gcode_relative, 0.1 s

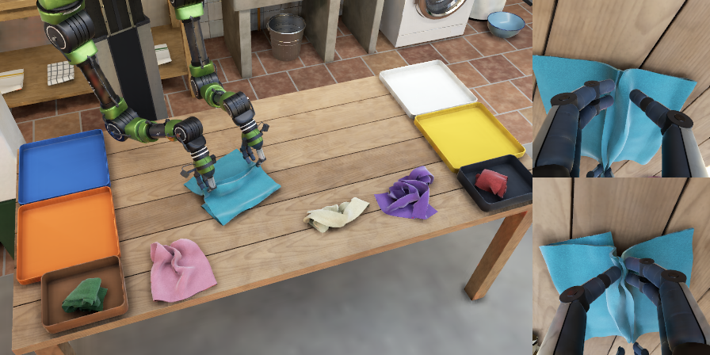R 582 -63 62, 2 0 -100, -100 -1 -2, 4, tips 0 -9 145, 12 13 147, -12 12 147. L 581 146 63, 5 1 -100, 99 10 5, 19, tips 0 20 146, 12 -17 146, -12 -17 147. Base. Camera 1622 -606 1393, -53 41 -74, 62 79 0

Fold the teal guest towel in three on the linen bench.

T1 G91 G1 X0.0 Y0.0 Z0.0 A0.0 B0.0 C0.0 S0.0
T2 G91 G1 X-0.9 Y-0.6 Z-5.3 A0.0 B0.4 C0.0 S45.1
